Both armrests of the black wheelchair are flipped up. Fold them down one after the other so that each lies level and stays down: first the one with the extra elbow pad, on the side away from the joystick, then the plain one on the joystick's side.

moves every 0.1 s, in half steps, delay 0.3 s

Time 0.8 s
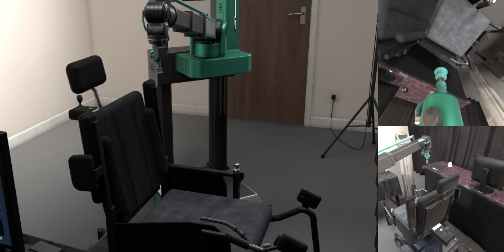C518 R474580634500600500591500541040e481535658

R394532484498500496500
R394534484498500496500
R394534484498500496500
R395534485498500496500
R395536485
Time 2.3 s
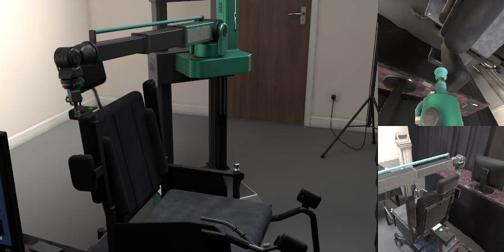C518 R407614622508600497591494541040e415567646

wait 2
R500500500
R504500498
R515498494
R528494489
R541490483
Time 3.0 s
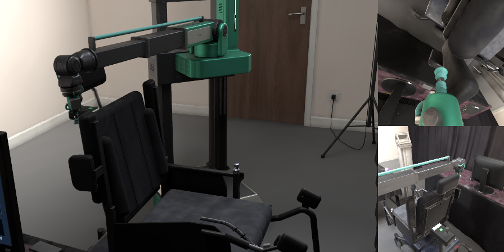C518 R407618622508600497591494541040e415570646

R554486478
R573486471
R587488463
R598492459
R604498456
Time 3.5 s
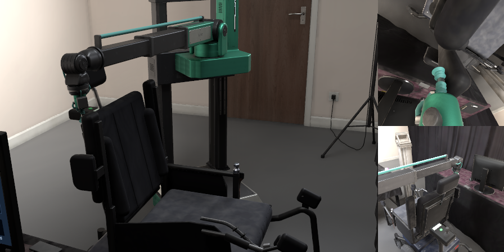C518 R417615618508600497591494541040e424568642

R605506458
R605512458
R603522459
R602530462
R598538464
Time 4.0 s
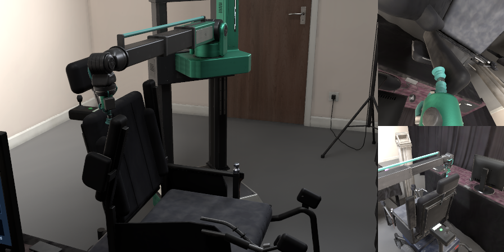C518 R441615609508600497591494541040e446568634

R597542465
R594550464
R589558467
R587568468
R579572470
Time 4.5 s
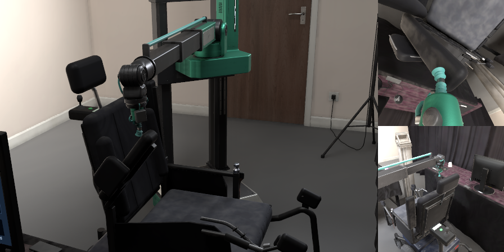C518 R463623601508600497591494541040e464574627

R575580471
R568584475
R561588479
R553590481
R545592483
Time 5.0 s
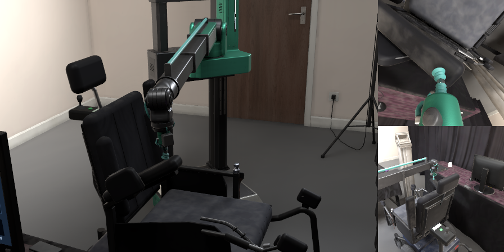C518 R485643593508600497591494541040e485593618

R537590485
R527580490501500502500
R521572493502500504500
R515562494502500508500
R511550494503500510500
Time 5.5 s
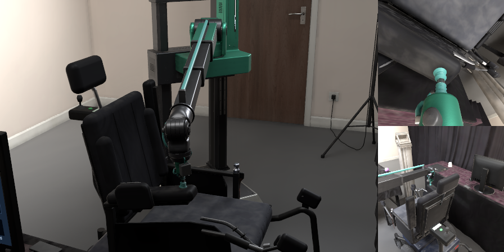C518 R495665589508600497591494541040e495613614

R505538497503500510500
R502526499504500507500
R500514500
hold
hold
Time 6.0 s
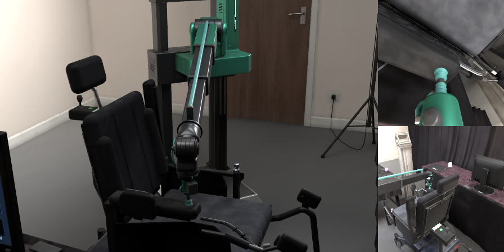C518 R498677588501600500591500541040e500624612

R500500500
R498484505
R496466514499500498500
R489448526
R483436541498500496500
R475432556497500495500
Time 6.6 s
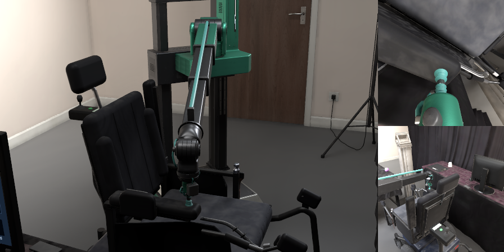C518 R498676588500600500591500541040e500622613

R469430571497500495500
R466430581499500494500
R465436584498500492500
R462438586498500492500
R463442588498500492500
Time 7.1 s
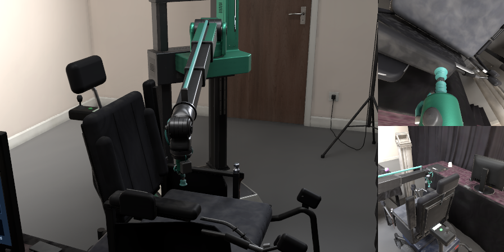C518 R492659602504600498591497541040e493606629

R461444589498500492500
R461444589495500491500
R462448590495500491500
R464448589497500490500
R460448591497500490500
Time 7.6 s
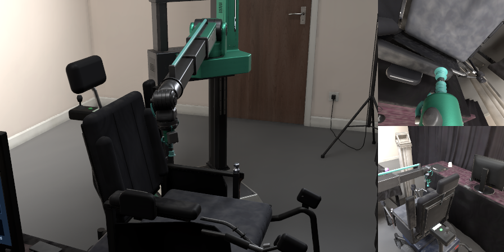C518 R482644624511599496591491541040e481592653

R460448591497500490500
R461452593497500490500
R462450595497500490500
R460452596497500490500
R461452593497500490500
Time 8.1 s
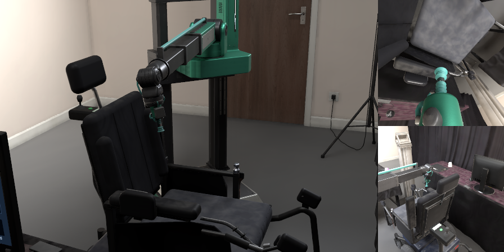C518 R472630648520598492590485541040e469581678

R461452593497500490500
R462454595497500490500
R461458598498500492500
R463458597498500492500
R459460598498500492500
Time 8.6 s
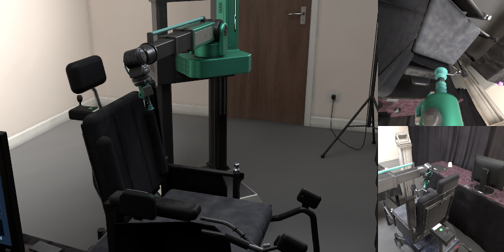C518 R462618672528595489588479542040e457571703

R458464597496500493500
R459472598496500493500
R463478601498500492500
R467484604499500494500
R475494602500500496500
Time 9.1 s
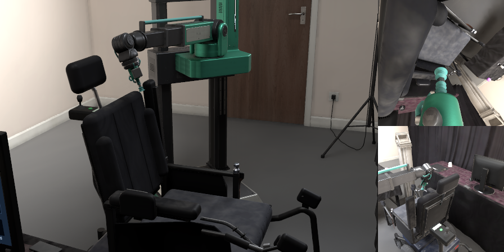C518 R453609695534593487587474542040e449565723

R485510596
R496526586499500498500
R503538566
R508544545
R508544528
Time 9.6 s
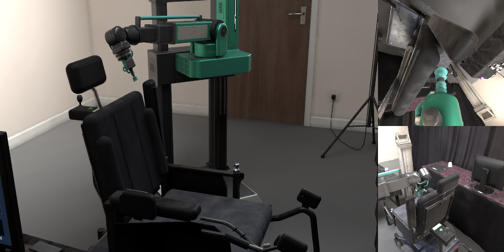C518 R445607723539591485586470542040e442566752

R506536515
R503520505
hold
hold
hold
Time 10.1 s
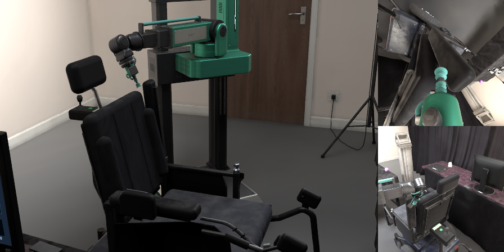C518 R447617732539591485585470543040e444573759

R512498496
R527496490
R540492486
R548490484
R559488480
R575486474
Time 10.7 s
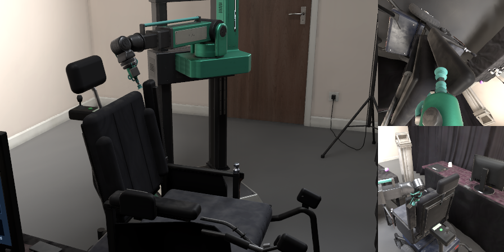C518 R450617731539591485585470543040e448573758

R586490470
R591494467
R598500466
R598506466
R599514465
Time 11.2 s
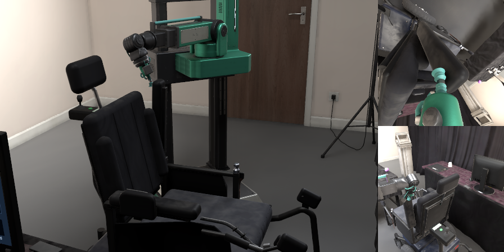C518 R464614726539591485586470542040e459571754

R598522464
R595528466
R591534467500500500500
R590542468501500502500
R587548468
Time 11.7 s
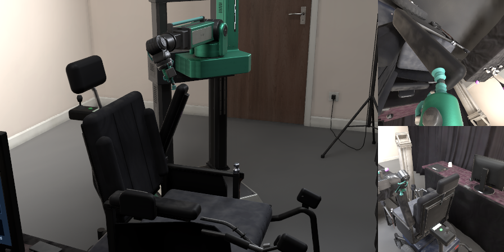C518 R491617716539591485586470543040e483574746

R583554469502500504500
R579560470502500504500
R574564472503500505500
R570570474503500505500
R562574476503500510500
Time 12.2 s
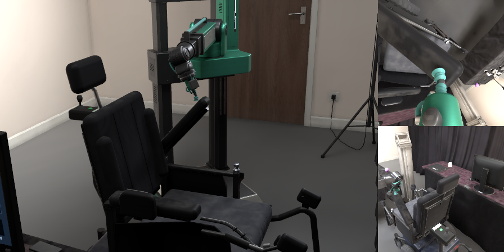C518 R510627709537592486586472542040e498581740

R559578478504500512500
R552582479506498515500
R547586482508498519500
R540584486507500521500
R533582489507500521500
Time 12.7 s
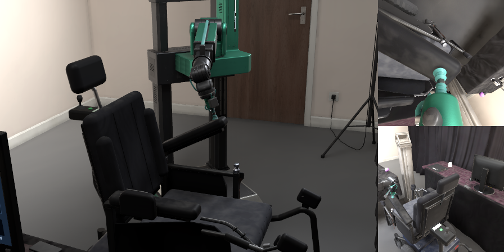C518 R529647702530595489588477541040e518599731

R523574492509500520500
R517566493509500520500
R512554493508500519500
R509546495507500517500
R505534497504500512500
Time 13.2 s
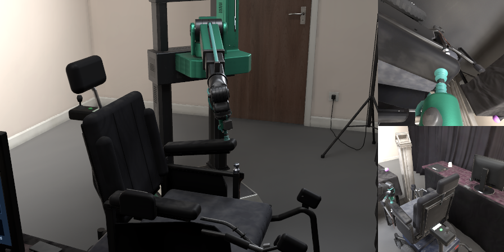C518 R537668699512599496591491541040e532614725

R503526501502500508500
R500514500
R500506500501500502500
hold
hold
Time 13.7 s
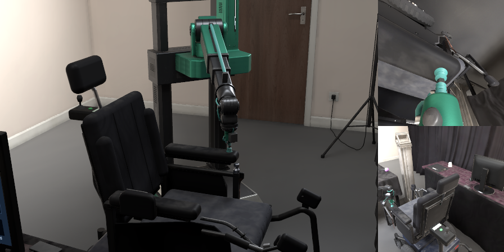C518 R539677698500600500591500541040e537621722

R502480499
R502458499
R500436500
R500422500
R500410500
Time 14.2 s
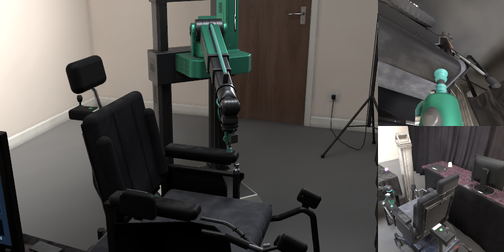C518 R539675698500600500591500541040e537618722

R500404500
R500412500
R500420500
R500434500
R500448500
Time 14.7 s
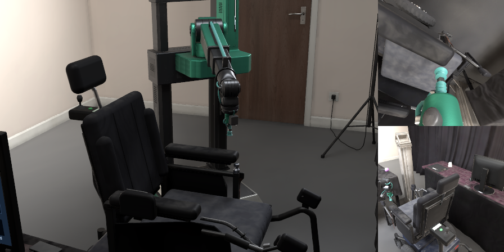C518 R539653698500600500591500541040e537599723

R500470500
hold
hold
hold
hold
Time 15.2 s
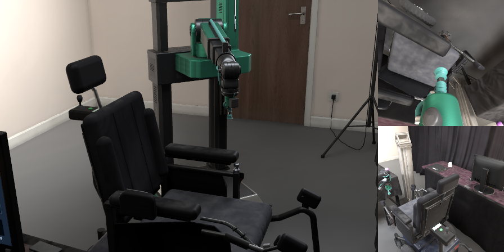C518 R539640698500600500591500541040e537589723

hold
hold
hold
hold
hold
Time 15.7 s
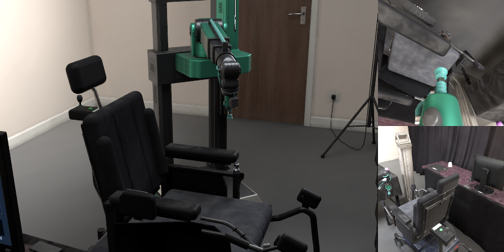C518 R539640698500600500591500541040e537589723

hold
hold
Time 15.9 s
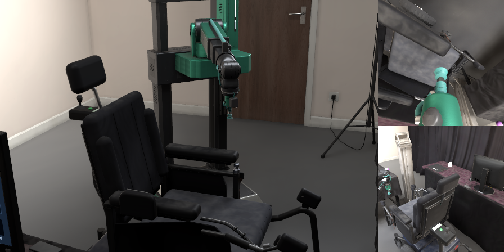C518 R539640698500600500591500541040e537589723

hold
hold
hold
hold
hold
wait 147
done
